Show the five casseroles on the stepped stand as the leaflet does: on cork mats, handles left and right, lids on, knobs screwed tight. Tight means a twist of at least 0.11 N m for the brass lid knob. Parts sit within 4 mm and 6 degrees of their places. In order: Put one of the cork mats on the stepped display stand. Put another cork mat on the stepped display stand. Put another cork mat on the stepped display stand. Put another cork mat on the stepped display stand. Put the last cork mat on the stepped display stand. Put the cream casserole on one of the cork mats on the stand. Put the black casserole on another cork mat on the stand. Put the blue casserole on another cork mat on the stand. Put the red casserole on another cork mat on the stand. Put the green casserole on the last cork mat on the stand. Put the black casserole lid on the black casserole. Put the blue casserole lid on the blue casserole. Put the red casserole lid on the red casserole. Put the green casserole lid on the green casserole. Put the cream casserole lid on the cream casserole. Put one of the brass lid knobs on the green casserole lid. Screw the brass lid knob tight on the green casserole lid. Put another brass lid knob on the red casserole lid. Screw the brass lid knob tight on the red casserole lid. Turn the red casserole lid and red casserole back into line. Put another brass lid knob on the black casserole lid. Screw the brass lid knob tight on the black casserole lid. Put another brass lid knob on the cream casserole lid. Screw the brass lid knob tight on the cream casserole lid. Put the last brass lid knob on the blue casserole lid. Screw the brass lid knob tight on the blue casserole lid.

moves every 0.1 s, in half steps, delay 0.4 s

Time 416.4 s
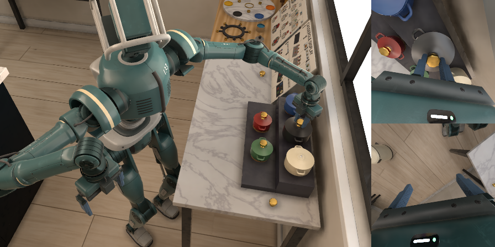C548 R445714364500600501562499579110e378692367 L622762482499600500546500411031e570708535

L502506500500534500500
L500506500500512500500
L500506500500504500500
hold
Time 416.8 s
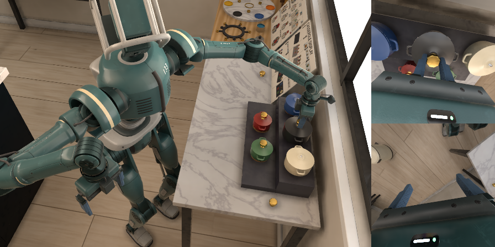C548 R445714364500600501562499579110e378692367 L623762482499600500472500404031e570707535

hold
L500502500500500500515
L500500500
L500500500500496500500
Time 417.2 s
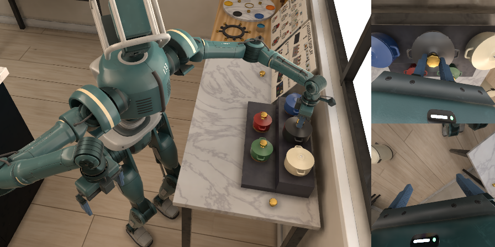C548 R445714364500600501562499579110e378692367 L623762482499600500462500407031e570707535

L500498500500484500500
L500500500500452500500
L500500500500418500500
L500500500500402500500
L500500500500398500500e500498500
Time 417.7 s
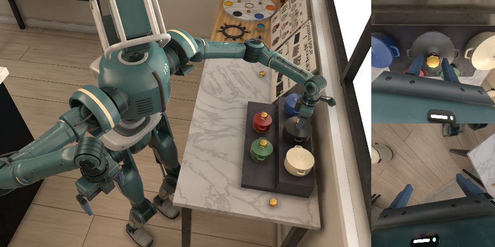C548 R445714364500600501562499579110e378692367 L623762482499600500463500407046e570707535

Re502504498 L500500498500398500500e500496500
L500498500500398500500
L500500500502398500500
L500500500500398500500
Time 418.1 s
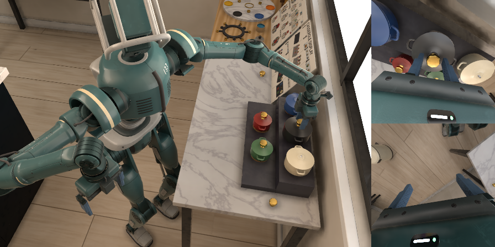C548 R445714364500600501562499579110e378692367 L622761482499600500516500401046e570708535

L500500500500398500500
L500500502500398500500
L500502500500398500500e500500500
L500500500500398500500e500498500
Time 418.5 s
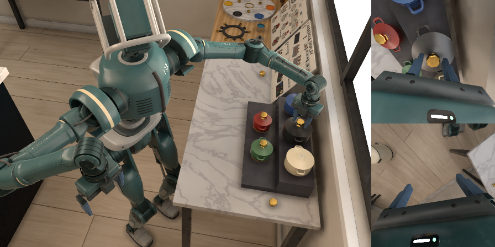C548 R445714364500600501562499579110e378692367 L622761482499600500580501440046e570708535

L500498500500400500500e500500498
Re502504498 L500502500500400500500e500504498
L500502500500400500500e500504500
L500500500500398500500e500504500
